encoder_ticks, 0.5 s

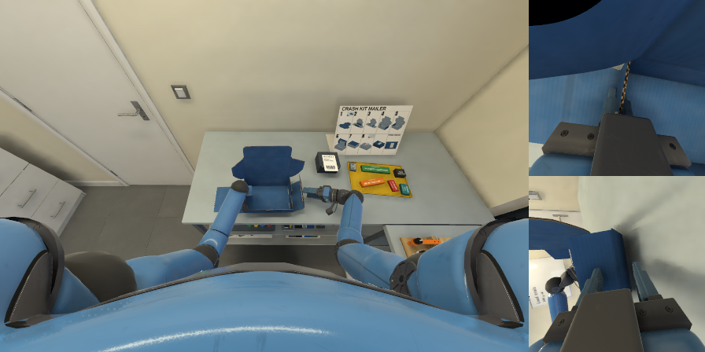R joints 28 12 59 62 -85 -30, 513 -226 75, 36 81 -46, 0 -50 -87, 55. L joints -16 8 74 -7 -61 19, 543 109 19, 38 1 -92, 2 -100 0, 6. Torso joints 845. Base. Head 0 58. Camera 95 0 907, 53 0 -85, 0 -100 0
2370,2188,2723,2757,1078,1709,55,1867,2137,2892,1965,1355,2267,6,845,0,0,2048,2048,2708

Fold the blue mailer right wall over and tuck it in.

2319,2176,2768,2747,1075,1764,55,1867,2147,2860,1965,1372,2269,0,845,0,0,2048,2048,2708
